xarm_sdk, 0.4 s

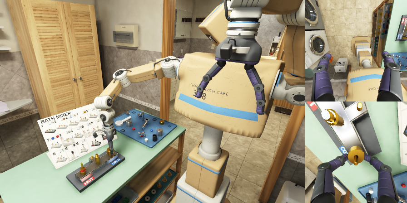R 329 -475 88, 0 0 -100, -50 -87 0, 35, tips 0 -26 145, 0 25 146. L 386 120 594, 1 0 -100, 0 -100 0, 126, tips 0 75 146, 0 -74 147. Base. Camera 804 214 759, -72 -57 -40, -62 78 1
right.set_servo_cartesian([328.7, -475.5, 88.0, 179.9, 0.0, -30.1])
right.set_gripper_position(233)
right.move_thumb(0.0, -26.1, 145.4)
right.move_index(0.0, 25.0, 145.9)
left.set_servo_cartesian([386.4, 120.3, 594.5, 179.9, -0.8, -0.1])
left.set_gripper_position(850)
left.move_thumb(0.0, 74.5, 146.0)
left.move_index(0.0, -74.1, 146.5)
base.move(0.0, 0.0, 0.0)

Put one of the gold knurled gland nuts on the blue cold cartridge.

right.set_servo_cartesian([330.4, -474.0, 87.2, 179.9, 0.2, -56.1])
right.set_gripper_position(126)
right.move_thumb(0.0, -3.6, 137.3)
right.move_index(0.0, -7.5, 131.9)
left.set_servo_cartesian([386.7, 120.2, 594.5, 179.9, -0.9, -0.1])
